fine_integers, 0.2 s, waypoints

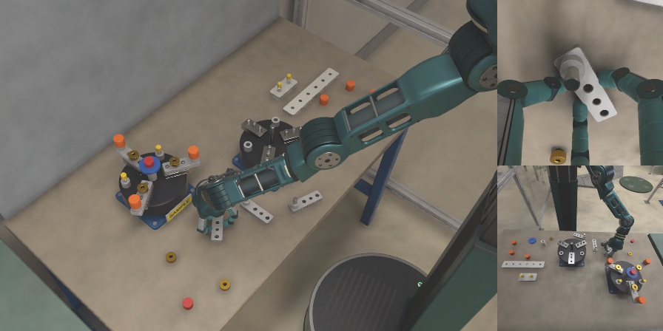R 534 233 15, 0 0 -100, -85 53 0, 32, tips 0 -21 150, 26 15 152, -18 11 150. Camera 120 824 1221, 28 -53 -80, -88 -47 1
53428,23334,1526,15156,-27466,20,3183,0,-2113,15033,2638,1523,15237,-1824,1053,15001

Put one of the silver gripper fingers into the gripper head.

53434,23342,1867,15153,-27467,26,1489,0,-1094,14612,516,310,14338,-527,312,14353
